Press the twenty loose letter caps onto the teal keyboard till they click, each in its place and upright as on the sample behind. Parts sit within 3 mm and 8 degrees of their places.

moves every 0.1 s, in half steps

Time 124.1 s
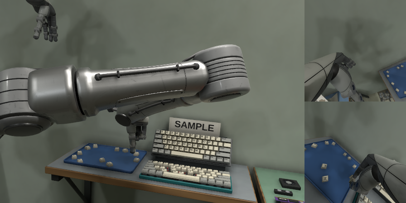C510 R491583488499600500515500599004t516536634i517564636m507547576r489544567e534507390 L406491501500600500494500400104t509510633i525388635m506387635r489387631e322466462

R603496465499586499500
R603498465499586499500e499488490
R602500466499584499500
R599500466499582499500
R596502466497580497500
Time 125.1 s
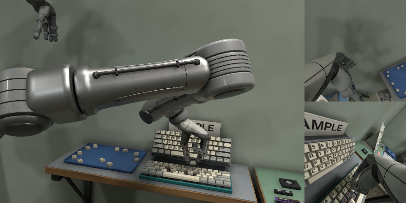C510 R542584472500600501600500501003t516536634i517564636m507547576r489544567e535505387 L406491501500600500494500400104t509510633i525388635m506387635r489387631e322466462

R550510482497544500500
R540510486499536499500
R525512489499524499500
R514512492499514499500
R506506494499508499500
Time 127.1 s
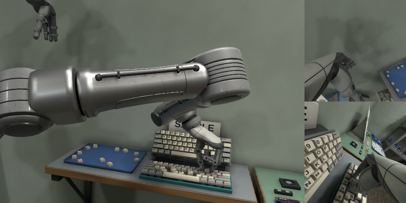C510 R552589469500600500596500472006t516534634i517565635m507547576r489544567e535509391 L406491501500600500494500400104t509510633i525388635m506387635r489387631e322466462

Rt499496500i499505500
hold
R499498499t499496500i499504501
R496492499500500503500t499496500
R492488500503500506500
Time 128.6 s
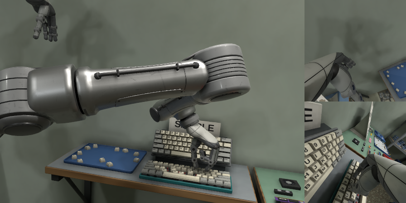C510 R548589470493600503596508472010t515532634i516569635m507547580r490544571e534507391 L406491501500600500494500400104t509510633i525388635m506387635r489387631e322466462

hold
Ri500501500
R496504499499500499500
R494494500497500492500i500502500
R493486501496498487500
R489480500497494489500
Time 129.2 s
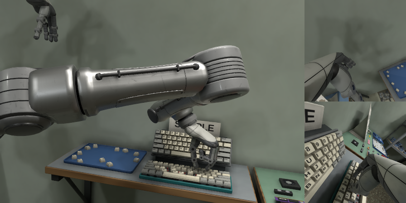C510 R547588470498600500596502472010t515532634i517570635m507547580r490544571e534508393 L406491502500600500494500400104t509510633i525388635m506387635r489387631e322466462

R483478500499488496500
R473480501500478500500i500499500
R463484506500466500500
R450488507500456500500
R442490510500448500500
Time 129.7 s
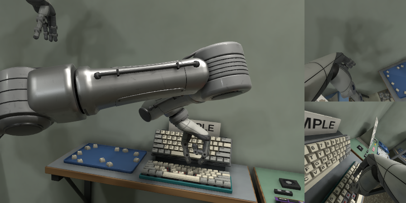C510 R540584472500600500600500496010t515532634i517569635m507547580r490544571e534506389 L406491501500600500494500400104t509510633i525388635m506387635r489387631e322466462

R434492513500438500500
R425492513501432501500
R419494513501428501500
R414496515501422501500
R412498517500418503500
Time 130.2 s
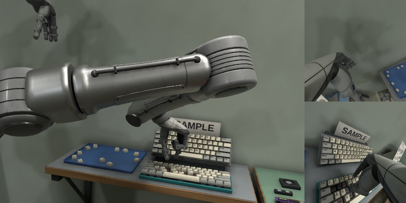C510 R520583476501600500583499556010t515532634i517569635m507547580r490544571e535503384 L406491501500600500494500400104t509510633i525388635m506387635r489387631e322466462

R409500517500416503500
R407500517501414501500
R407502517501414501500
R409504517500416503500
R412504517500420503500
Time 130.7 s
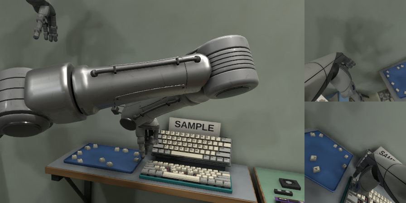C510 R496584481501600499519501598010t515532634i517569635m507547580r490544571e535504384 L406491501500600500494500400104t509510633i525388635m506387635r489387631e322466462

R418506517501424504500e497508531
R422508515501428504500e496506538
R429508514501434501500
R438510511501442501500
R448512510500452503500
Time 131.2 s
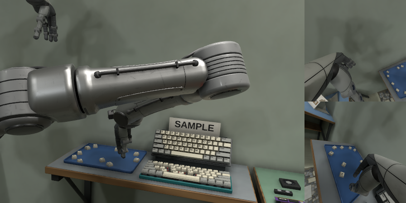C510 R477587485501600500457500590010t515532634i517569635m507547580r490544571e534506393 L406491501500600500494500400104t509510633i525388635m506387635r489387631e322466462

R456514507500462503500
R467514504500474500500
R479514501500482500500
R489508500
hold
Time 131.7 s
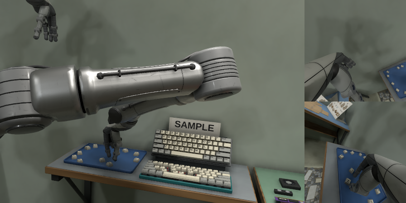C510 R470591487500600500438500578010t515532634i517569635m507547580r490544571e533508399 L406491501500600500494500400104t509510633i525388635m506387635r489387631e322466462

R499498499500500500500
hold
hold
R493506493
R490516490
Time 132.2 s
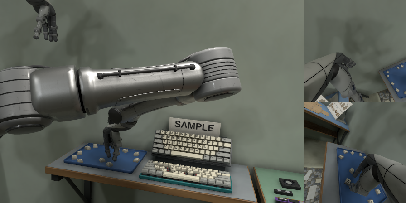C510 R469591486500600500438500578010t515532634i517569635m507547580r490544571e533509400 L406491501500600500494500400104t509510633i525388635m506387635r489387631e322466462

R492520492
R494518494
R496514496
R497510497
hold
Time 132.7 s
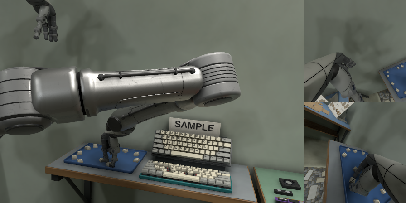C510 R468596485500600500438500578010t515532634i517569635m507547580r490544571e533511400 L406491501500600500494500400104t509510633i525388635m506387635r489387631e322466462

hold
Rt500501500
Rt501504500i500496500
hold
Rt500504500i500496500
R497498497i500498499m500500499r500500499
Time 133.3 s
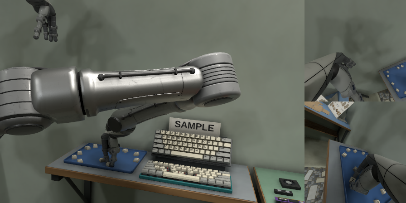C510 R468596485500600500438500578005t516536634i517566635m507547580r490544571e533511400 L406491501500600500494500400104t509510633i525388635m506387635r489387631e322466462

R497492497t500502499i500498499m500500498r500500498
R499486499t500503499i500497499m500500497r500500497
R499476499i500498500
R497472497m500500498
R497480497
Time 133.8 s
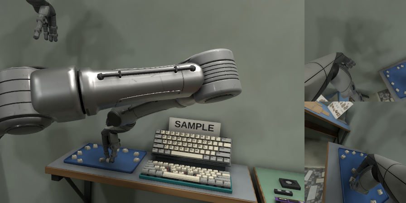C510 R468592485500600500438500578004t516536634i517565635m507548577r490544568e533509399 L406491501500600500494500400104t509510633i525388635m506387635r489387631e322466462

hold
Rr500501499
hold
R499496499
R503488497500506500500
R508480494500512500500
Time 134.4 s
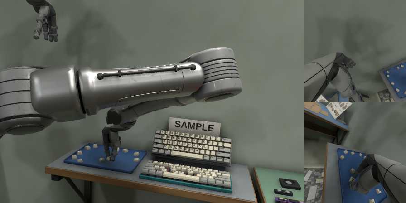C510 R469590485500600500440500580004t516536634i517565635m507548576r490545567e533508399 L406491501500600500494500400104t509510633i525388635m506387635r489387631e322466462

R517480492500522500500
R527480490500534500500
R538482487500544500500
R545484486501552499500
R551486483501562499500
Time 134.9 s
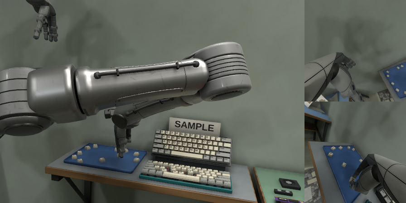C510 R479585482500600500474500597004t516536634i517565635m507548576r490545567e534506390 L406491501500600500494500400104t509510633i525388635m506387635r489387631e322466462

R558486482500568500500
R564488482500574500500
R565490480499578499500
R569492479499582499500
R572494479499584499500
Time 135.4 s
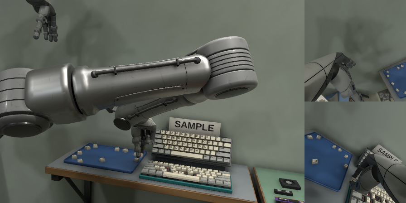C510 R497583478499600500544500590004t516536634i517565635m507548576r490545567e535504384 L406491501500600500494500400104t509510633i525388635m506387635r489387631e322466462

R574498477499584499500e499502516
R572498479499584499500e497506525
R569498479497582497500e499508530
R568500480497580497500
R565504480497576497500
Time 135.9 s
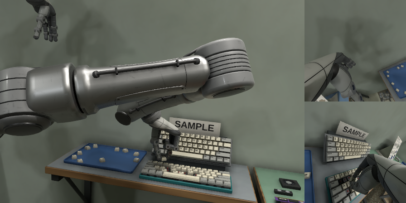C510 R517583473499600501593501536004t516536634i517565635m507548576r490545567e534504387 L406491501500600500494500400104t509510633i525388635m506387635r489387631e322466462

R561506482497572497500
R555506482499566499500
R547508484499558499500
R540510486499548499500
R531512489497540500500
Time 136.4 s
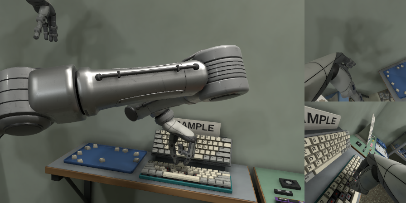C510 R530586469500600501599500483004t516536634i517565635m507548576r490545567e534507392 L406491501500600500494500400104t509510633i525388635m506387635r489387631e322466462

R520514492497528500500
R511514494499518499500
R504508496
hold
hold
R499500499
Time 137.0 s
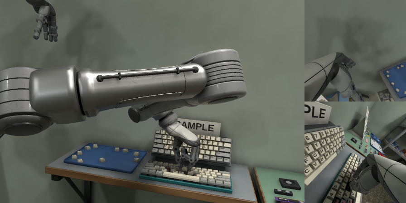C510 R533588468500600500596500472004t516536634i517565635m507548576r490545567e534509395 L406491501500600500494500400104t509510633i525388635m506387635r489387631e322466462

R499504499
R500504497
R497502497t500501500
R497500497i500499500
Rt500500499i500501500
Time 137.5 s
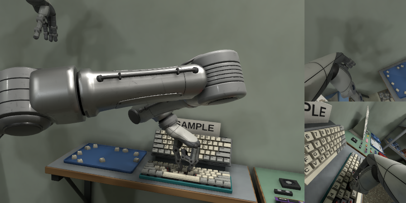C510 R533589468500600500596500472004t516536634i517565635m507548576r490545567e534510395 L406491501500600500494500400104t509510633i525388635m506387635r489387631e322466462

Rt500499500
Ri500502500
Rt500499500
Rt500499500i499503500
Ri499504501
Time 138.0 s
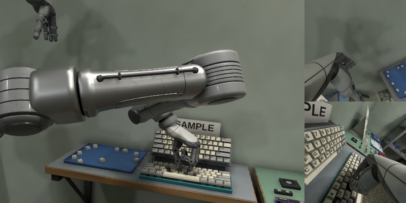C510 R533590468500600500596500472006t516534634i517566635m507548576r490545567e534510395 L406491501500600500494500400104t509510633i525388635m506387635r489387631e322466462

R499498499t500499500
R496492499500500503500i499505501
R494488500501500507500i499505500
R484488504504500510500t500499500i500502500m500500501r500500501
R476492504503500511500m500500502r500499502
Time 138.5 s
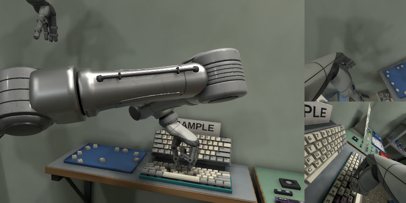C510 R531588469495600502596505472010t516533634i516570636m507548577r490544568e534509394 L406491501500600500494500400104t509510633i525388635m506387635r489387631e322466462

R479496504503500508500t500499500i500499500r500499503
R490500501m500500502
R496502499r500500502
R499504499m500500502
R499506499
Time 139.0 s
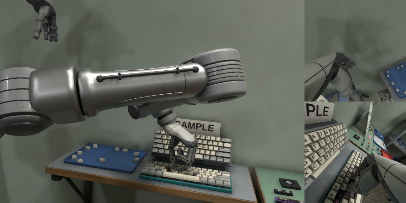C510 R529589470492600502596508472009t516532634i516569635m507547580r490544571e534509394 L406491501500600500494500400104t509510633i525388635m506387635r489387631e322466462

R497506497t500499500
R497504497
hold
Ri500501500
hold
R497502497499500499500
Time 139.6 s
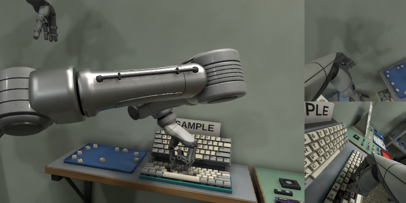C510 R529589469493600502596508472010t515532634i516568635m507547580r490544571e534509395 L406491501500600500494500400104t509510633i525388635m506387635r489387631e322466462

R496494499497500492500i500502501
R493484501496500487500t500501501i500501501
R487478504497494489500t501504500i500496500e494496520
R479478507500488494500t501505500i501494500e496494513
R465480516500478500500t501505500i501494500
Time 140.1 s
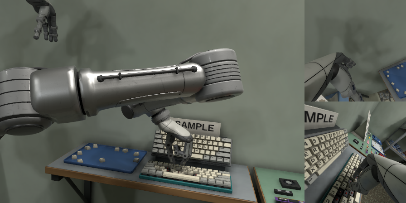C510 R526585471500600500598500478004t516536634i517565636m507547580r490544571e533509397 L406491501500600500494500400104t509510633i525388635m506387635r489387631e322466462

R452484525500468500500t501504500i501495500
R436488538500458500500t500504500i500494500
R424490545500450500500t501504500i500494500
R414492549500446500500t501504500i501494500
R405492552500444500500t501504500
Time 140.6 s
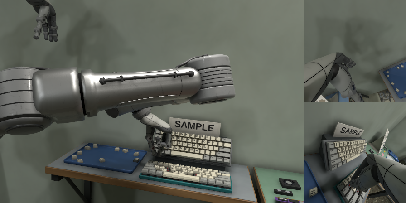C510 R507583482500600499598500521000t517542634i518557636m507547580r490544571e532512404 L406491501500600500494500400104t509510633i525388635m506387635r489387631e322466462

R397494558501444501500t500504500i500497499e482520558
R392498562501446501500t500501500i500497499e477522565
R390500565501452501500t500503499i500495499m500500498r500500499e469522574
R388502564501458501500m500500497r500500498
R388502564501466501500m500500497r500500497
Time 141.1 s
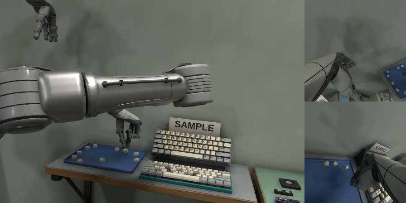C510 R479583500500600499579500561000t517542635i518554635m507548578r490544570e525517422 L406491502500600500494500400104t509510633i525388635m506387635r489387631e322466462

R392504562501474501500
R395506559501482501500i500499500e441524585
R401508556503488500500m500499500r500500501e438522582
R408510552503492500500t501505499i501497499r500500501e433522575
R418512545501496501500i501496499r499500500
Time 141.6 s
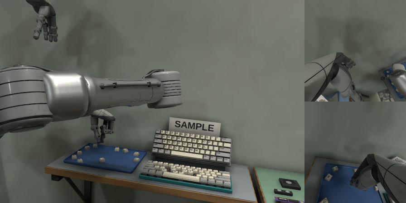C510 R453586515501600499571500571000t517543635i518555636m507547577r489544569e509524444 L406491501500600500494500400104t509510633i525388635m506387635r489387631e322466462

R432512537m500500499r500500499
R443514531i500496499
R460516523r500500499
R476516513
R487510504
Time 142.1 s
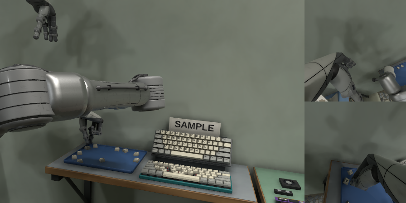C510 R442590522500600499571500571000t517543635i518555636m507547576r489544568e498528453 L406491501500600500494500400104t509510633i525388635m506387635r489387631e323466462

hold
hold
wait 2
R499498499500498500500
hold
hold
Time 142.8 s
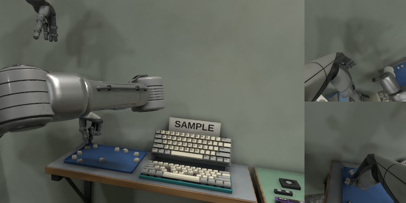C510 R442591522500600500570500572000t517543635i518555636m507547576r489544568e498529453 L406491501500600500494500400104t509510633i525388635m506387635r489387631e323466462

R494504503
R489510508
R489514508
R494514503
R499508496
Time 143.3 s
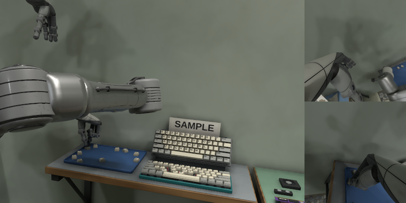C510 R440594524500600499570500572000t517543635i518555636m507547576r489544568e496531455 L406491502500600500494500400104t509510633i525388635m506387635r489387631e323466462

R503502492
R506502489
R504500487
R503496492
R503488494
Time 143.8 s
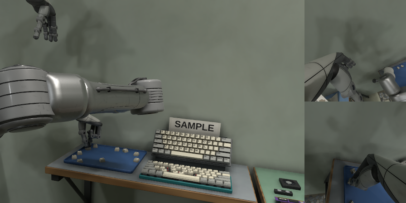C510 R441594522500600500570500572000t517543635i518555636m507547576r489544568e497531453 L406491501500600500494500400104t509510633i525388635m506387635r489387631e323466462

R501484493t500501499i500500499m500500501r500500501e504484499
R504482490t499495500i499508501m499500503r500500502e504484499 Le501504501
R503484492t499491499i498516501m499500504r500500503
Rt499491500i499512500r500500503
Rt499494500i499509499
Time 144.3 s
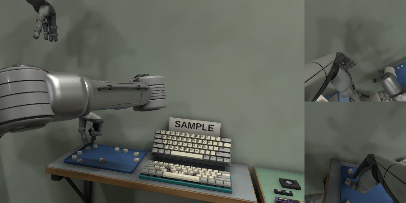C510 R443591521500600500570500572005t516534634i517565636m506547580r489544571e499528453 L406491501500600500494500400104t509510633i525388635m506387635r489387631e323466461

R499498499
Ri499503500
hold
hold
hold
R494506503
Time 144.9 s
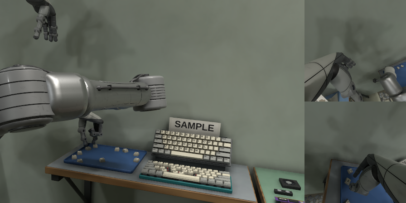C510 R443591521500600500570500572010t515532635i516569636m506547581r489544571e499528453 L406491501500600500494500400104t509510633i525388635m506387635r489387631e323466461

R490516507501498499500
R490520504
R493518501
R496514499
R499510499
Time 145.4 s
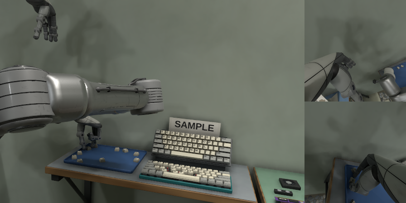C510 R441596522500600500569500572010t515532635i516569636m506547581r489544571e497531454 L406491501500600500494500400104t509510633i525388635m506387635r489387631e323466461

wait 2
Rt500503500i500498500
Rt500502500i500499500
Rt501505499i501497499m500500498r500500498
Ri500497499m500500497r500500497
R499498499m500500497
R499492499500500500500m500500498r500500498
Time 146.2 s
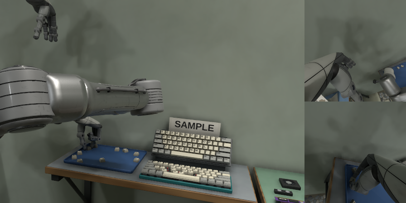C510 R441596522500600500569500572004t516536634i517565635m506547578r489544569e497532454 L406491501500600500494500400104t509510633i525388635m506387635r489387631e323466461

R497484497i500499500m500500498
R497476497
R497472497
R499480499
R499490499t500502500
